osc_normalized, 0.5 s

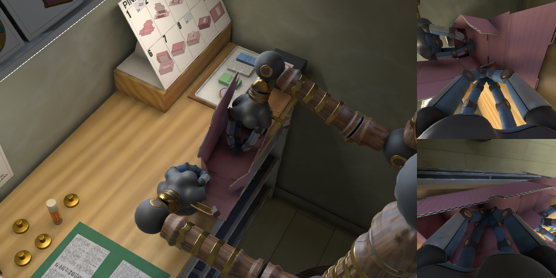R 558 -134 824, 7 32 -95, 63 72 29, 2, tips 0 -9 179, 7 1 177, 3 13 182, -7 3 180. L 592 35 841, 8 -86 -50, -73 29 -61, 0, tips 0 10 179, 9 0 180, 0 -9 180, -9 0 180. Base. Camera 171 737 1983, 32 -56 -77, -85 -53 4

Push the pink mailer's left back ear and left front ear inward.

[0.003, 0.002, -0.031, 0.000, 0.000, 0.000, 1.00, 0.000, 0.000, 0.000, 0.000, 0.000, 0.000, 0.000, 0.000, 0.000, 0.000, 0.000, 0.000, -0.133, -0.045, 0.025, 0.139, -0.026, 0.197, 1.00, 0.000, 0.000, 0.000, 0.000, 0.000, 0.000, 0.000, 0.000, 0.000, 0.000, 0.000, 0.000, 0.000, 0.000, 0.000]
